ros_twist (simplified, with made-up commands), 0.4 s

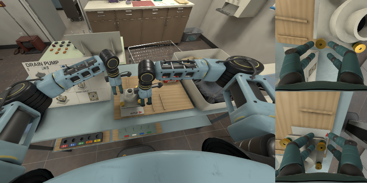R 385 -84 121, 1 0 -100, -99 -11 -1, 33, tips 19 -25 131, 19 25 131, -19 25 131, -19 -25 131. L 483 57 119, 0 0 -100, -99 -12 0, 34, tips 19 25 131, 19 -25 131, -19 -25 131, -19 25 131. Base. Head -9 54. Camera 126 -11 582, 57 -9 -82, -15 -99 0

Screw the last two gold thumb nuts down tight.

right_twist: {linear: {x: -0.001, y: 0.000, z: -0.002}, angular: {x: 0.00, y: 0.01, z: 0.00}}
right_gripper: {position: 0.020}
right_thumb: {thumb_x: 0.000, thumb_y: 0.023, thumb_z: 0.000}
right_index: {index_x: 0.000, index_y: -0.022, index_z: 0.000}
right_middle: {middle_x: 0.000, middle_y: -0.020, middle_z: 0.000}
right_ring: {ring_x: 0.000, ring_y: 0.023, ring_z: 0.000}
left_twist: {linear: {x: 0.003, y: -0.001, z: 0.001}, angular: {x: 0.00, y: 0.00, z: 0.00}}
left_gripper: {position: 0.021}
left_thumb: {thumb_x: 0.000, thumb_y: -0.020, thumb_z: 0.000}
left_index: {index_x: 0.000, index_y: 0.022, index_z: 0.000}
left_middle: {middle_x: 0.000, middle_y: 0.023, middle_z: 0.000}
left_ring: {ring_x: 0.000, ring_y: -0.021, ring_z: 0.000}
cmd_vel: {linear: {x: 0.000, y: 0.000}, angular: {z: 0.000}}
head: {pan: 0.00, tilt: 0.00}
